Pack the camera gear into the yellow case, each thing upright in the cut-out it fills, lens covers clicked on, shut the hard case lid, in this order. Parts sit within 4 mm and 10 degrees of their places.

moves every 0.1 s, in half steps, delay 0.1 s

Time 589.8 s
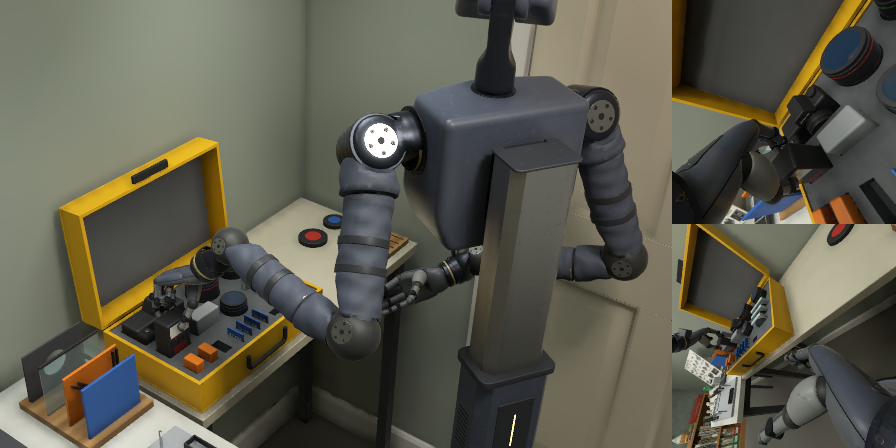C532 R531792652438509422433546558096t515488623i521606624m504606625r487607622l472604602e650758646 L419781619476592468581501442036t515479624i524429625m507428625r490457556l478458551e507745565

L503510500
L500510500
L500510500
L501508501
L501508501
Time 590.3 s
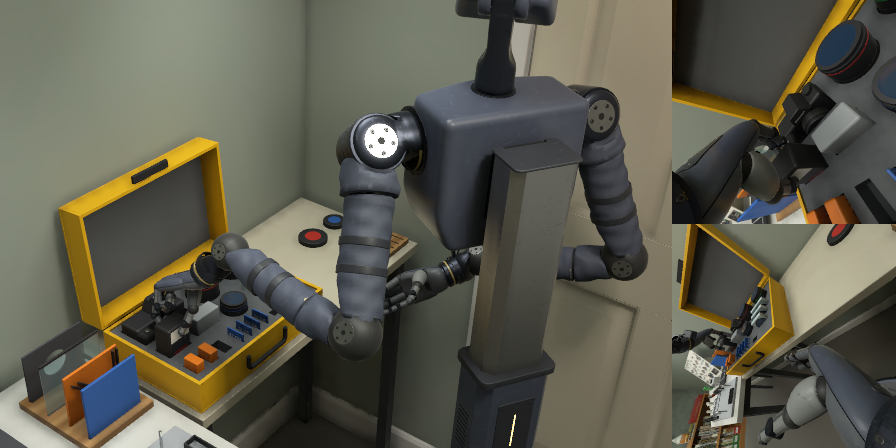C532 R531792652438509422433546558096t515488623i521606624m504606625r487607622l472604602e650758646 L419785619476592468581501442036t516479624i523428626m507428625r490457556l478458551e509746566

L500510500
L500510500
L501508501
L501508501
L500508500
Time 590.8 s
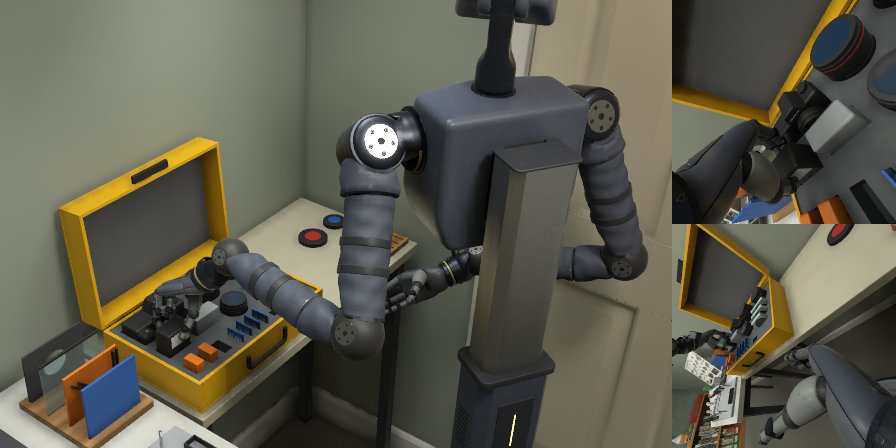C532 R531792652438509422433546558096t515488623i521606624m504606625r487607622l472604602e650758646 L419788619476592468581501442036t516479624i523428626m507428625r490457556l478458551e509747566

L500506500
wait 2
Lt502479495i499511498m500510497
Lt500495499i500503499m500502499
Lt500501500i500499500m500499500
L500496500t500502500i500498500m500498500
Lt500503500i500497500m500497500
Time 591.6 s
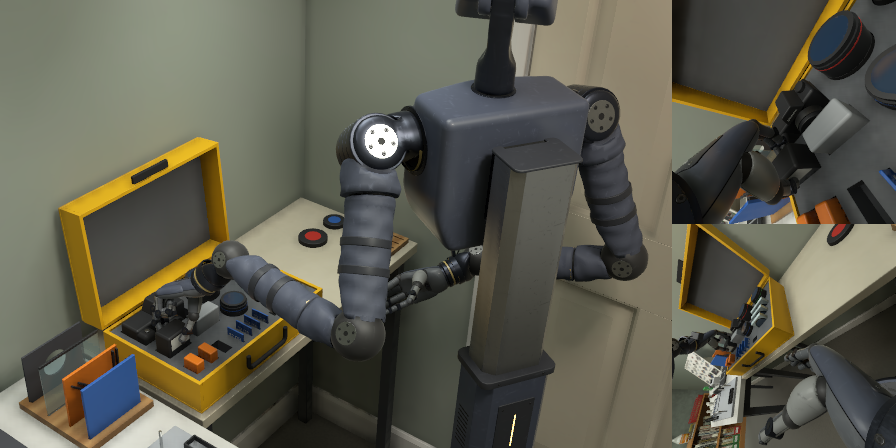C532 R531792652438509422433546558096t515488623i521606624m504606625r487607622l472604602e650758646 L419789619476592468581501442040t515481624i523427626m507427625r490457556l478458551e509747567

L501494501t500505500i500495500m500495500r500501501l500500501
L507484507t500506500i500494500m500494500r500502503l501502503
L511472520500504500500t500504500r500501503l501503504
L527470550500512500500t500501500r500501506l500501504
L542474579500520500500r500501505l500500502
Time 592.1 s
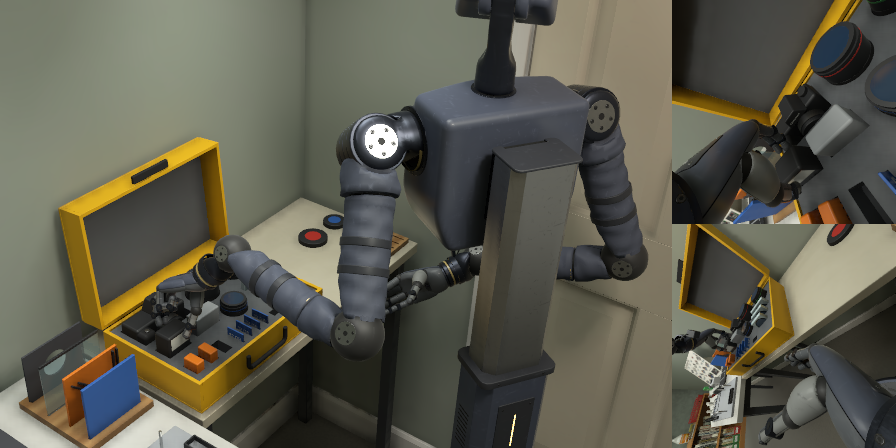C532 R531792652438509422433546558096t515488623i521606624m504606625r487607622l472604602e650758646 L420785621475592468581501441052t515487624i523421626m507420626r490459559l479460554e509747566

L550476591500522500500r500500504l500500502
L550476594500524500500r500500502l500500502
L550478594501526499500r500500502
L550478594501528499500l500500502
L550478594500528500500
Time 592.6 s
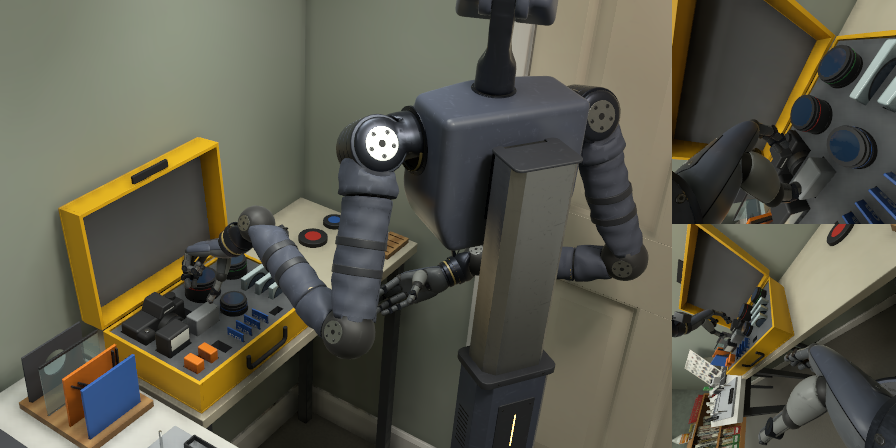C532 R532792652438509422433546558096t515488623i521606624m504606625r487607622l472604602e650758646 L434778647469592475565501424052t515487624i523420626m507420625r490459565l478460558e503752574

L549476592500528500500l501500501
L549476592500528500500l501500501
L550478594501528499500
L550478594501530499500r500501501
L549476592500530500500
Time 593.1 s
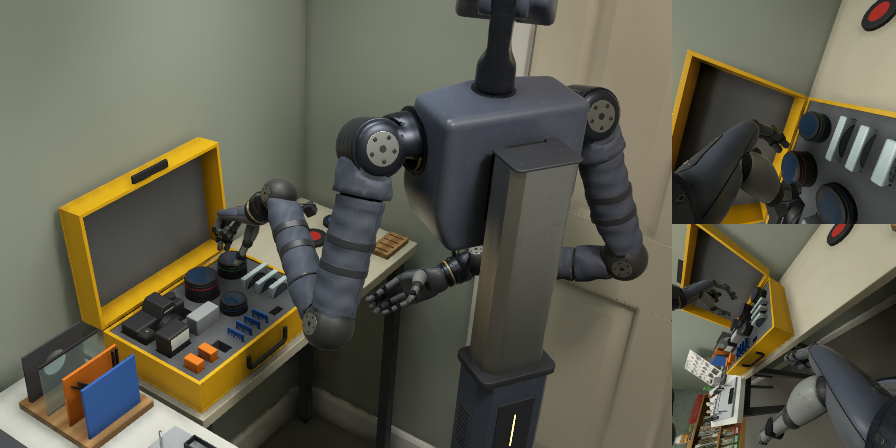C532 R532792652438509422433546558096t515488623i521606624m504606625r487607622l472604602e650758646 L447772672463591484542501409052t515487624i523420626m507420625r490459566l479461559e494757588

L550478591500530500500
L550478591501530499500
L550476594501530499500
L549476592500530500500
L549476592500532500500
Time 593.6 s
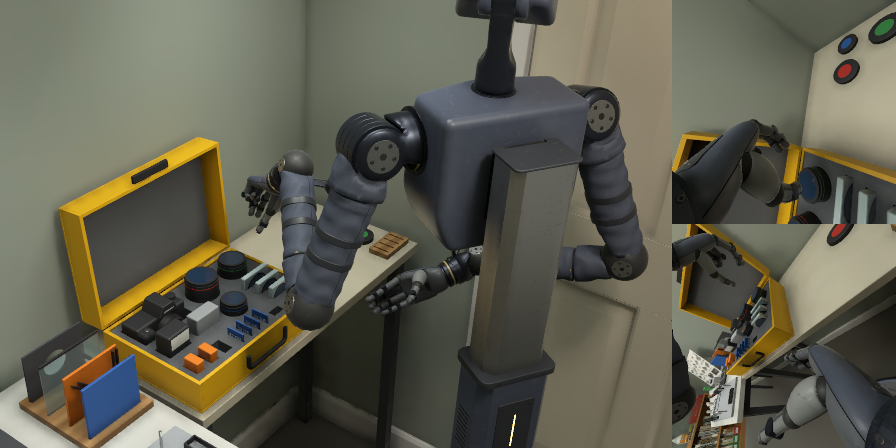C532 R532792652438509422433546558096t515488623i521606624m504606625r487607622l472604602e650758646 L461765698460591495516501401052t515487624i523420626m507420625r490460566l479461560e486759610

L549478592501532499500
L549478592501532499500
L549478589503530500500
L542480577503526500500
L534484560501520499500
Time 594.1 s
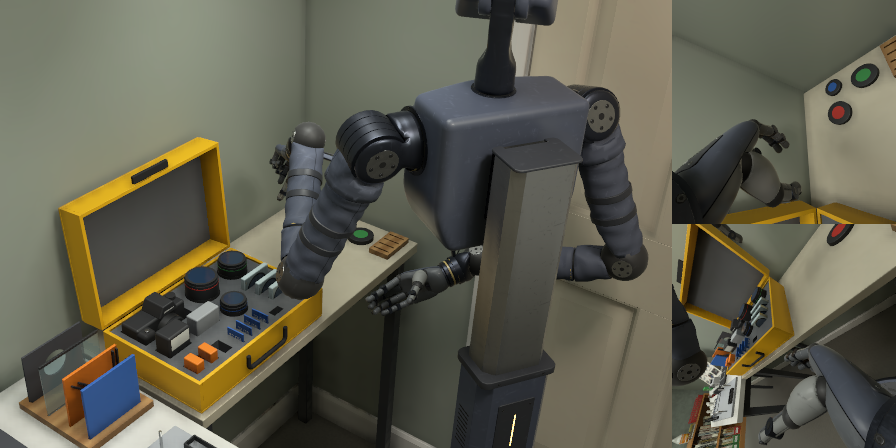C532 R531792652438509422433546558096t515488623i521606624m504606625r487607622l472604602e650758646 L474760722459591506487501401052t515487624i523420626m507420625r490460566l479461560e483757631

L522488543501514499500
L515492527501510499500
L507496513500506500500
hold
hold
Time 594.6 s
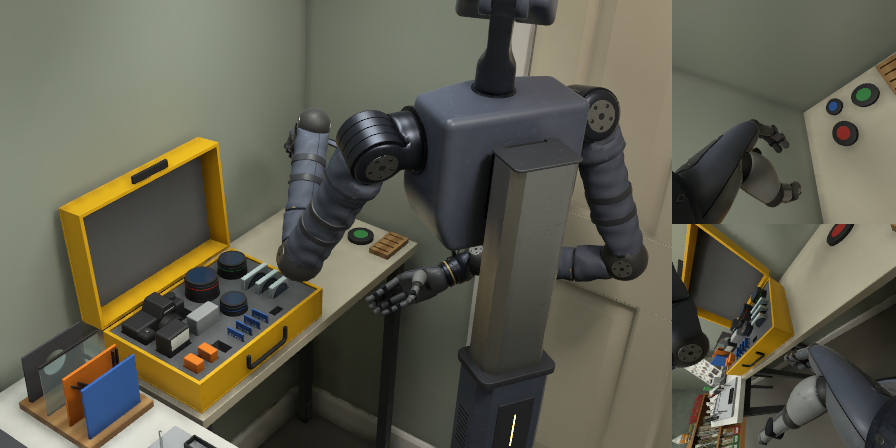C532 R532792652438509422433546558096t515488623i521606624m504606625r487607622l472604602e650758646 L478757731460591510477501403052t515487624i523420626m507420625r490460566l479461560e483756638

hold
hold
hold
L499502499
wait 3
B498500503
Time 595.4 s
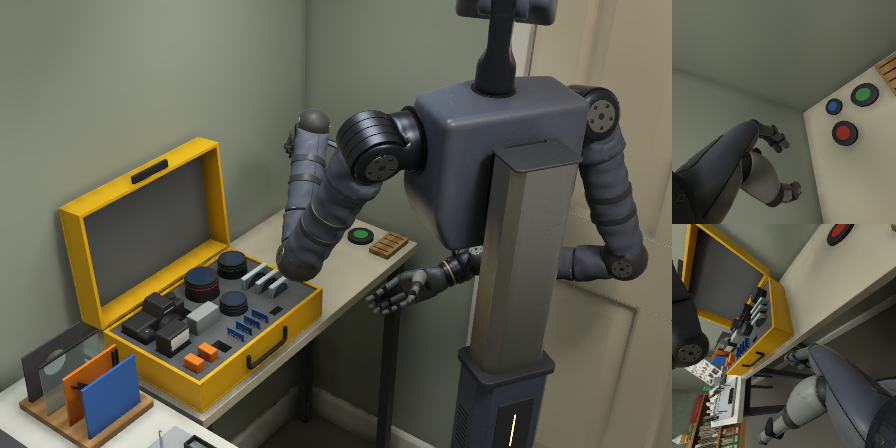C532 R532792652438509422433546558096t515488623i521606624m504606625r487607622l472604602e650758646 L478758731460591511477501403052t515487624i523420626m507420625r490460566l479461560e483756637

B494500512
B487500527
L499498496 B480499542
R500498494 B474499555
L499498493 B469498564
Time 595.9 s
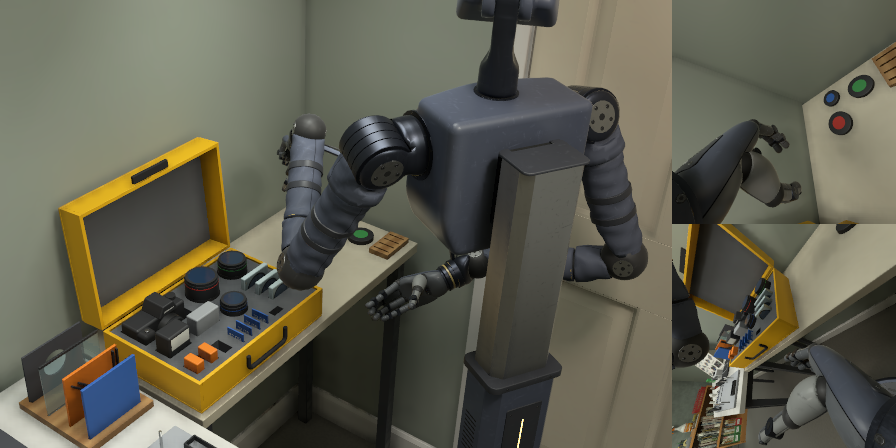C532 R532792643445509417429546553096t515488623i521606624m504606625r487607622l472604602e651758647 L472758717460591507486501401052t515487624i523420626m507420625r490460566l479461560e485756620

B465498572
B463497578
R501500499 L501498499 B462497580
B461497579
B463497574
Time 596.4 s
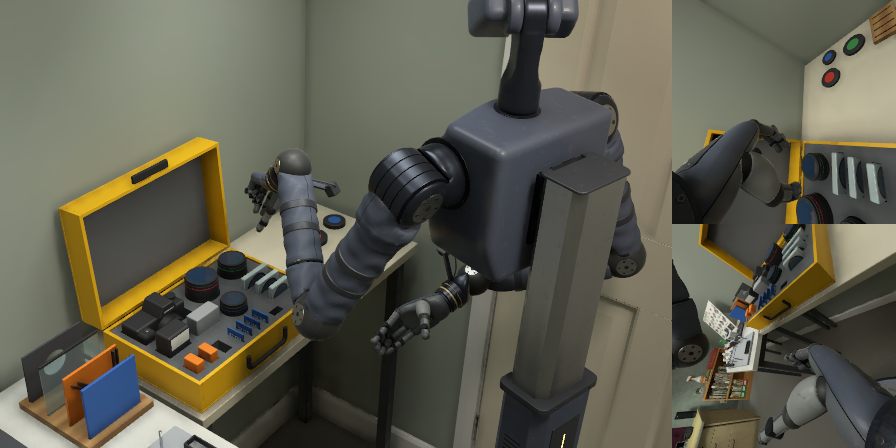C532 R535792617466509406418546534096t515488623i521606624m504606625r487607622l472604602e650758649 L460758674459591497509501400052t515487624i523420626m507420625r490460566l479461560e494756587

B466497569
B470498559
B475498547
L499500504 B482498535
L499500504 B489499522
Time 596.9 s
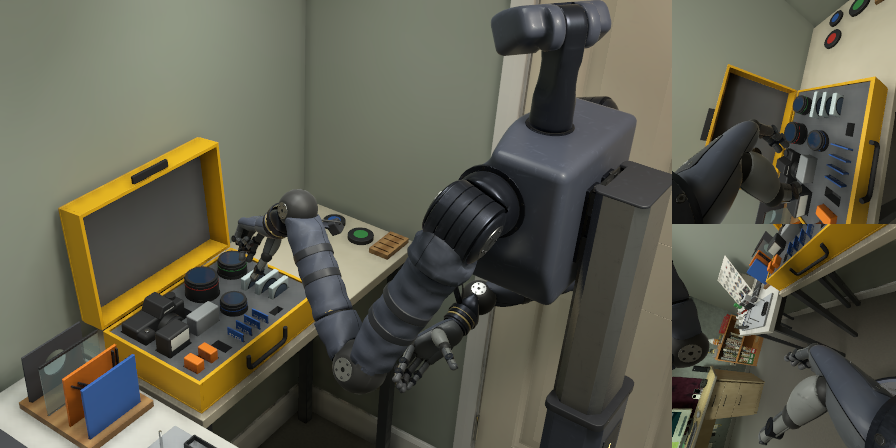C532 R546792592488509401412546514096t515488623i521606624m504606625r487607622l472604602e649758651 L458757631461591488532502405052t515487624i523420626m507420625r490460566l479461560e512756554

L497502506 B497499508
R497500506 L499502507 B506499508
B516499519
R497500503 B526500536
L493504499 B536501550
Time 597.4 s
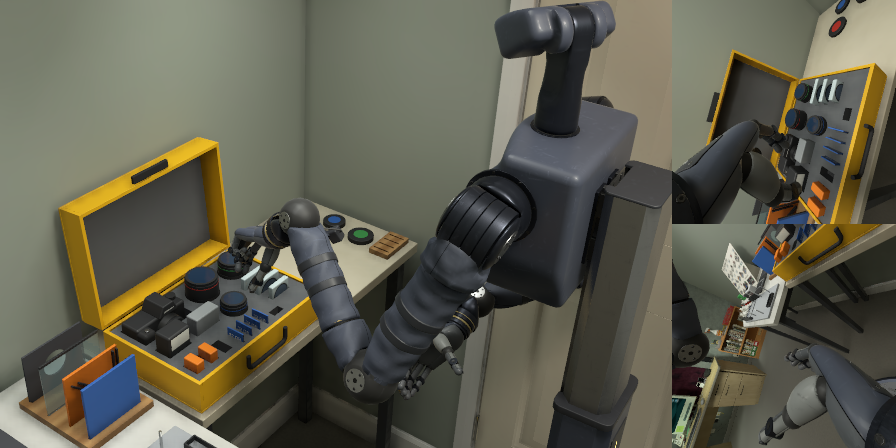C532 R545791590496509400412546508096t515488623i521606624m504606625r487607622l472604602e641758657 L455757622461591485539502408052t515487624i523420626m507420625r490460566l479461560e512756549

B545502561
R496502499 B551502568
L497502500 B554503574
B556504578
L501500496 B557504578
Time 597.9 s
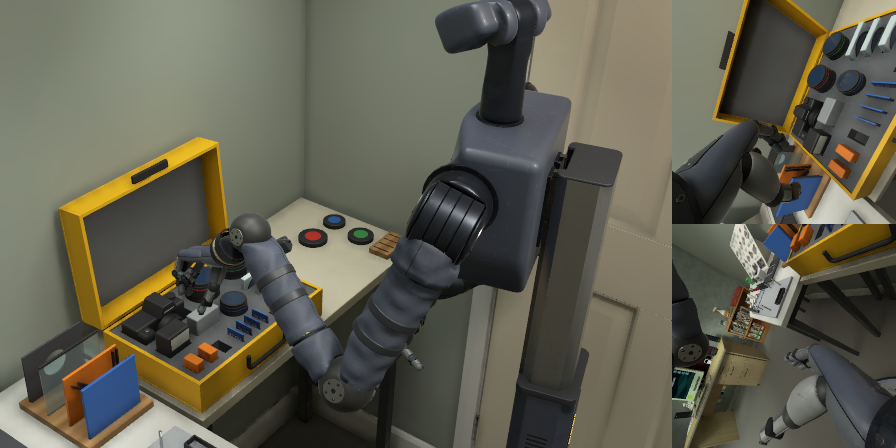C532 R523792589519509402412546487096t515488623i521606624m504606625r487607622l472604602e598758678 L428758599466591476560501420052t515487624i523420626m507420625r490460566l479461560e501756541

B555503573
B550503567
B544503561
B536502550
B527501535
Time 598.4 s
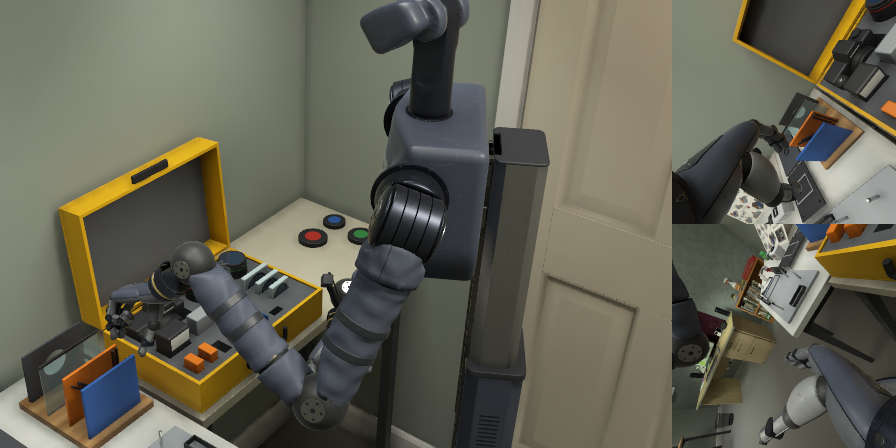C532 R501792583543509410418546465096t515488623i521606624m504606625r487607622l472604602e555758687 L406758569474591469578501437052t515487624i523420626m507420625r490460566l479461560e493756531

L504496501 B516501521
L504496504
R503498503 L504496504
hold
L501500501
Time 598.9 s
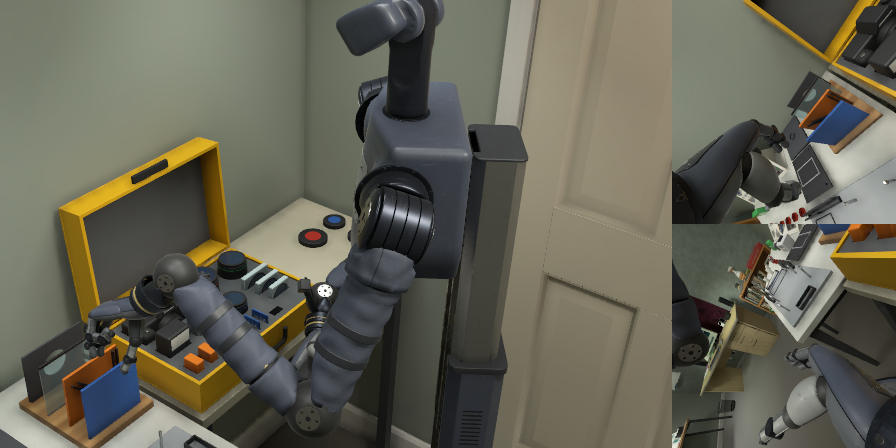C532 R497792581548509413420546461096t515488623i521606624m504606625r487607622l472604602e548758688 L403757562475591468581501441052t515487624i523420626m507420625r490460566l479461560e491756530

hold
hold
hold
R503500500
hold
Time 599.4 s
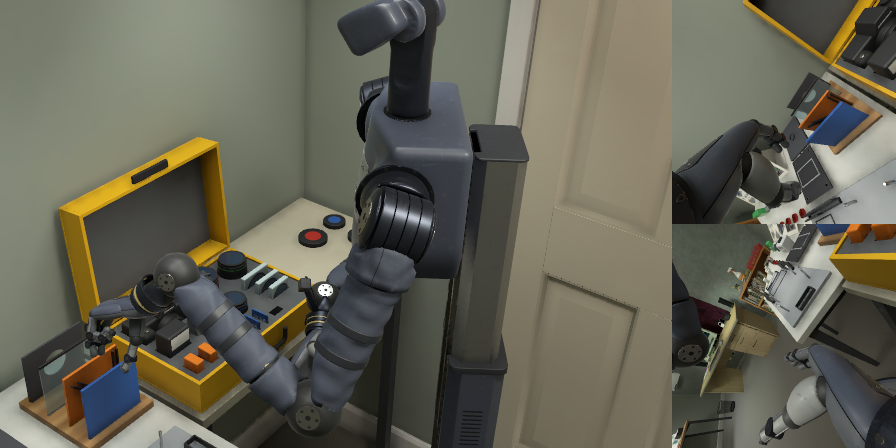C532 R496792581548509412420546461096t515488623i521606624m504606625r487607622l472604602e548758688 L403758562475591468581501441052t515487624i523420626m507420625r490460566l479461560e491756530

hold
R499500501
R494494511500498503500
R484484535499496510500
R470470563497494520500
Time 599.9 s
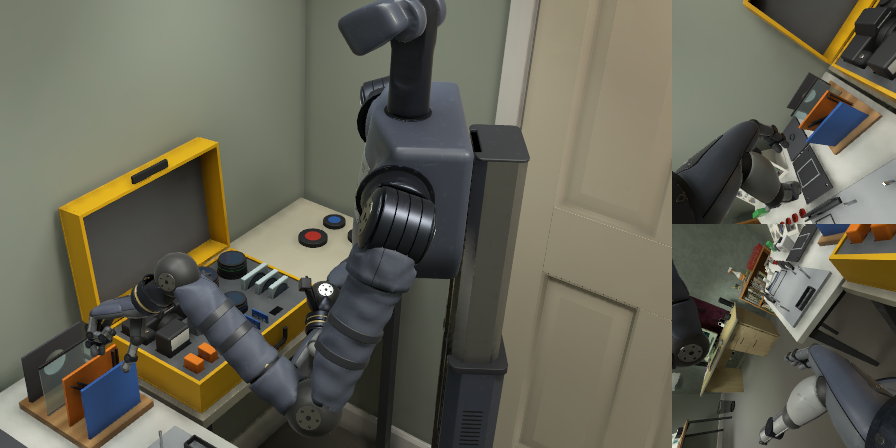C532 R496791582548509413420545460096t515488623i521606624m504606625r487607622l472604602e547757691 L403758562475591468581501441052t515487624i523420626m507420625r490460566l479461560e491756530

R460450587494490528500e483478565
R454428604493484538500
R457406610491480545500
R468388607488476551500e467446595
R483378596487474552500e464438592
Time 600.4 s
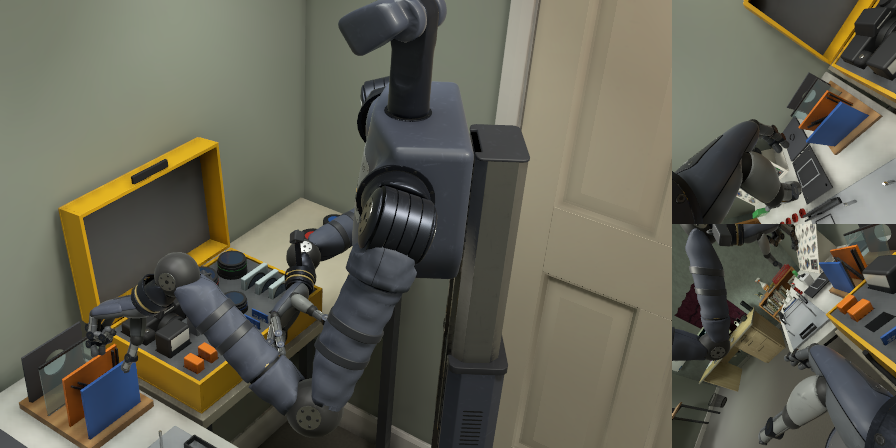C532 R485773608554522419416515448096t515488623i521606624m504606625r487607622l472604602e540747712 L403758562475591468581501441052t515487624i523420626m507420625r490460566l479461560e491756530

R494378582488472551500e467436580
R508390565488472545500e473440563
R515410547490474538500e479450549
R515436530493480527500e484464532
R508466514494490514500e491482517
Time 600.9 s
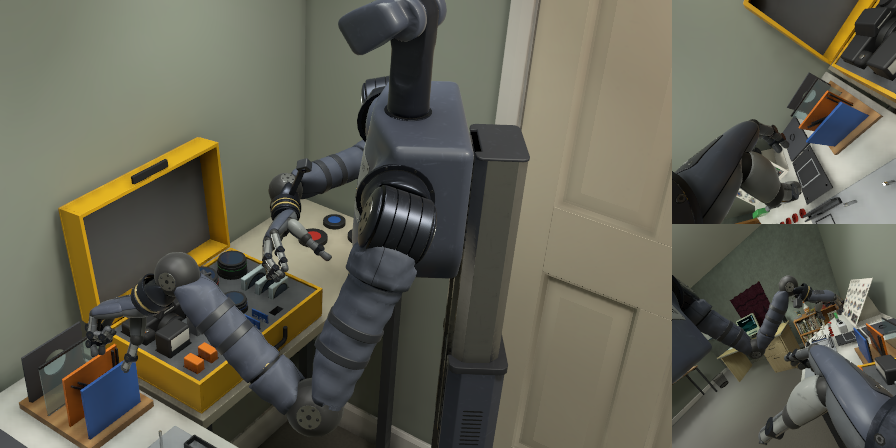C532 R486747626559538429430479431096t515488623i521606624m504606625r487607622l472604602e535734727 L403758562475591468581501441052t515487624i523420626m507420625r490460566l479461560e491756530

R504488504496496504500
hold
hold
hold
R500500500
R496500504501500501500
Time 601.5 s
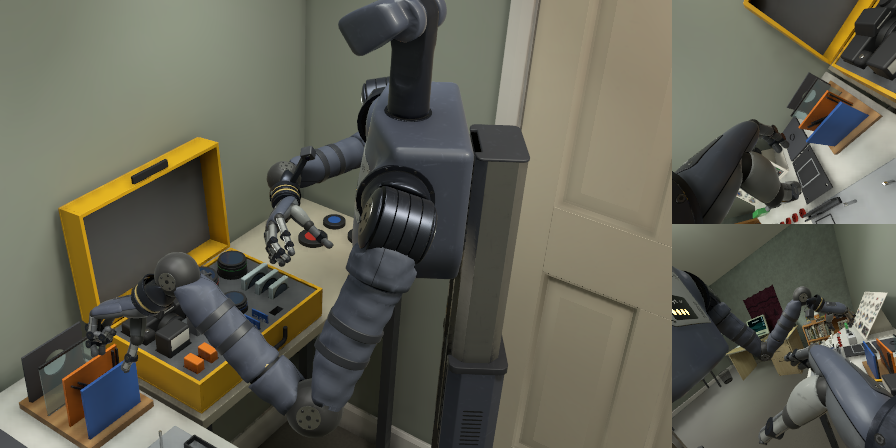C532 R487743628560540430435473429096t515488623i521606624m504606625r487607622l472604602e533732729 L403758562475591468581501441052t515487624i523420626m507420625r490460566l479461560e491756530

R490502510503500509500e501502499
R484506518506500514500e506504494
R477510528508500520500e509506494
R469510539513502527500e510504496
R463512551515502533500e511506494
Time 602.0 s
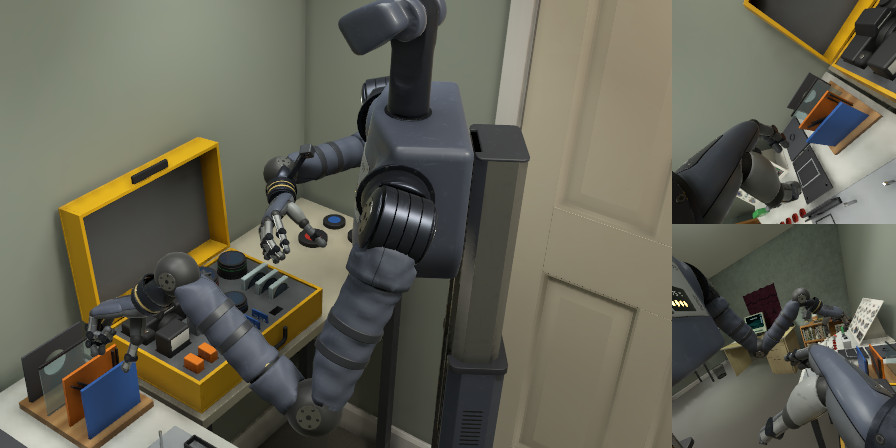C532 R482745633554551433439468428096t515488623i521606624m504606625r487607622l472604602e535733728 L403758562475591468581501441052t515487624i523420626m507420625r490460566l479461560e491756530

R459514563520502534500e513508493
R456514578524504535500e516508490
R454514590527504535500e518508490
R457512602530504536500e518508490
R464510614532506533500e521506490
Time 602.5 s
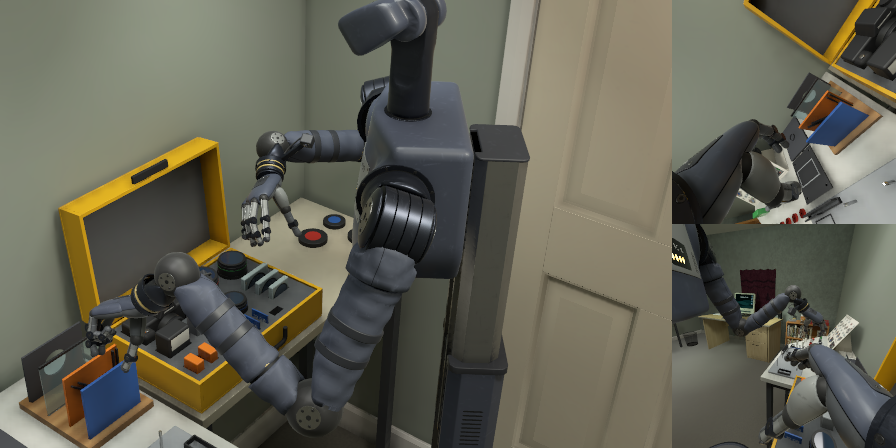C532 R470749654531577445447465423096t515488623i521606624m504606625r487607622l472604602e539735726 L403758562475591468581501441052t515487624i523420626m507420625r490460566l479461560e491756530

R472508623535508530500e524506490
R484506629537508526500e523506489
R494502630537510520500e521504490
R506498629535510516500e523502492
R518496623532510510500e523502492
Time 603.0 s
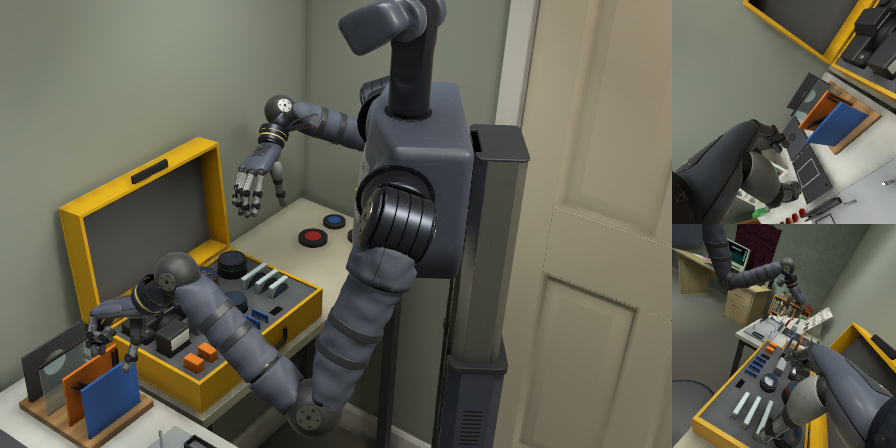C532 R464751688506595471447478418096t515488623i521606624m504606625r487607622l472604602e546736723 L403758562475591468581501441052t515487624i523420626m507420625r490460566l479461560e491756530

R528492613531510506500e520500492
R532492601528510503500e518500493
R535492586523510500500e518500493
R534492568518508499500e514498494
R528492551514506500500e510498496
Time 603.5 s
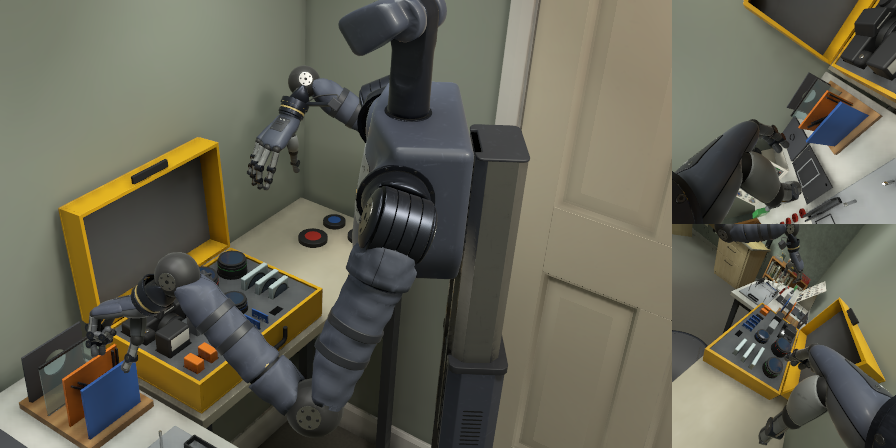C532 R471750715500600493441494420096t515488623i521606624m504606625r487607622l472604602e551737721 L403758562475591468581501441052t515487624i523420626m507420625r490460566l479461560e491756530

R520496534510504499500e507500499
R511498517
R503498506
hold
R500500500
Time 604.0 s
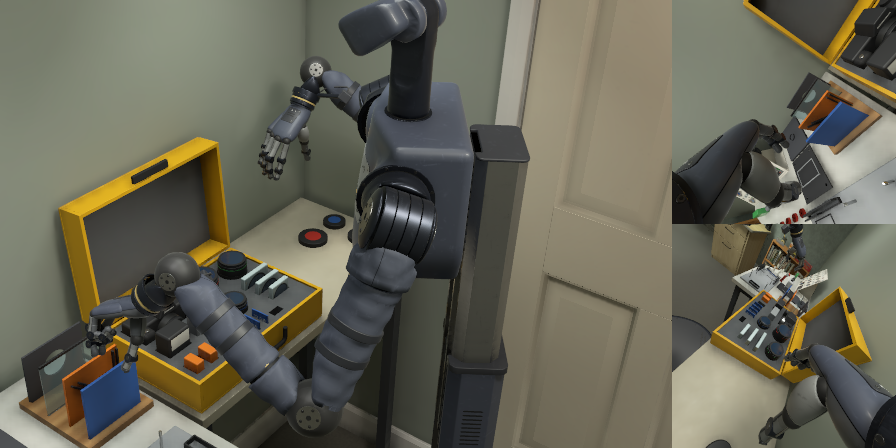C532 R476749723500600500438500422096t515488623i521606624m504606625r487607622l472604602e552737720 L403758562475591468581501441052t515487624i523420626m507420625r490460566l479461560e491756530

hold
L500494503500502500500t500505500i500494500m499494500
L500480508500508500500t500514500i500486500m499486500
L501464521500514500500t500518501i500479500m500479500
L503454540500526497500t500518499i500481498m500480500
L503452559500534497500t500512498
